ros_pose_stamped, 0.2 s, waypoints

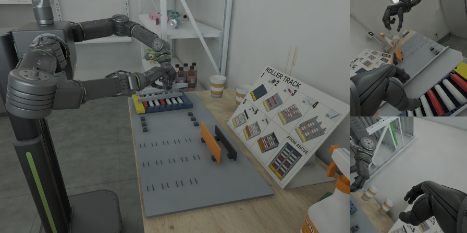R 466 -236 225, 72 28 -64, 60 23 77, 26, tips 13 20 104, 20 59 105, 5 59 105, -8 34 55, -18 33 50. L 526 -10 123, 0 -4 -100, -9 100 -4, 39, tips 14 -12 105, 19 -64 105, 5 -64 105, -8 -35 47, -18 -35 42. Base. Camera 252 -1100 541, 25 85 -46, 96 -28 0
right_pose: {position: {x: 0.4660, y: -0.2359, z: 0.2249}, orientation: {x: 0.511, y: 0.747, z: 0.352, w: 0.238}}
right_gripper: {position: 0.0263}
right_thumb: {thumb_x: 0.0126, thumb_y: 0.0198, thumb_z: 0.1044}
right_index: {index_x: 0.0200, index_y: 0.0586, index_z: 0.1052}
right_middle: {middle_x: 0.0053, middle_y: 0.0589, middle_z: 0.1051}
right_ring: {ring_x: -0.0081, ring_y: 0.0343, ring_z: 0.0552}
right_little: {little_x: -0.0182, little_y: 0.0331, little_z: 0.0498}
left_pose: {position: {x: 0.5260, y: -0.0101, z: 0.1227}, orientation: {x: 0.046, y: -0.999, z: 0.019, w: 0.001}}
left_gripper: {position: 0.0392}
left_thumb: {thumb_x: 0.0138, thumb_y: -0.0120, thumb_z: 0.1048}
left_index: {index_x: 0.0195, index_y: -0.0640, index_z: 0.1054}
left_middle: {middle_x: 0.0047, middle_y: -0.0637, middle_z: 0.1054}
left_ring: {ring_x: -0.0082, ring_y: -0.0354, ring_z: 0.0470}
left_little: {little_x: -0.0185, little_y: -0.0350, little_z: 0.0424}
base: {forward: 0.0000, left: 0.0000, turn_left: 0.000}

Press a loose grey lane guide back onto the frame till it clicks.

right_pose: {position: {x: 0.4660, y: -0.2361, z: 0.2249}, orientation: {x: 0.511, y: 0.747, z: 0.352, w: 0.238}}
right_gripper: {position: 0.0268}
right_thumb: {thumb_x: 0.0126, thumb_y: 0.0193, thumb_z: 0.1047}
right_index: {index_x: 0.0200, index_y: 0.0581, index_z: 0.1052}
right_middle: {middle_x: 0.0052, middle_y: 0.0586, middle_z: 0.1058}
right_ring: {ring_x: -0.0081, ring_y: 0.0343, ring_z: 0.0548}
right_little: {little_x: -0.0177, little_y: 0.0332, little_z: 0.0491}
left_pose: {position: {x: 0.5252, y: -0.0097, z: 0.1330}, orientation: {x: 0.146, y: -0.989, z: -0.010, w: 0.003}}
left_gripper: {position: 0.0247}
left_thumb: {thumb_x: 0.0147, thumb_y: -0.0283, thumb_z: 0.1025}
left_index: {index_x: 0.0189, index_y: -0.0563, index_z: 0.1043}
left_middle: {middle_x: 0.0053, middle_y: -0.0557, middle_z: 0.1034}
left_ring: {ring_x: -0.0083, ring_y: -0.0347, ring_z: 0.0476}
left_little: {little_x: -0.0182, little_y: -0.0350, little_z: 0.0423}
